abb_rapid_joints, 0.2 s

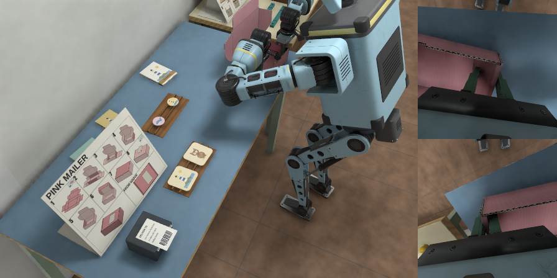R joints 115 36 -108 126 -102 76 -89, 367 -131 840, 1 -1 -100, -2 100 -1, 9. L joints 89 34 -77 124 -110 97 -94, 377 103 856, 1 -5 -100, -1 100 -5, 34. Torso joints 413. Base. Camera -253 1346 2041, 38 -52 -77, -81 -59 0
T_ROB_R: MoveAbsJ [115.3,36.1,-108.4,126.5,-102.3,76.0,-88.8], vmax, fine, tool0;
T_ROB_R: g_MoveTo 9.0;
T_ROB_L: MoveAbsJ [89.2,34.2,-76.7,124.1,-109.7,97.1,-93.9], vmax, fine, tool0;
T_ROB_L: g_MoveTo 34.4;
Set_torso [412.8];
Set_base [0.0,0.0,0.0];

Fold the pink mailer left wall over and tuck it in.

T_ROB_R: MoveAbsJ [114.9,35.5,-108.8,126.0,-102.8,76.1,-88.4], vmax, fine, tool0;
T_ROB_R: g_MoveTo 4.7;
T_ROB_L: MoveAbsJ [89.0,34.0,-77.5,123.6,-110.3,97.1,-94.6], vmax, fine, tool0;
T_ROB_L: g_MoveTo 29.5;
Set_base [0.0,-0.3,0.0];
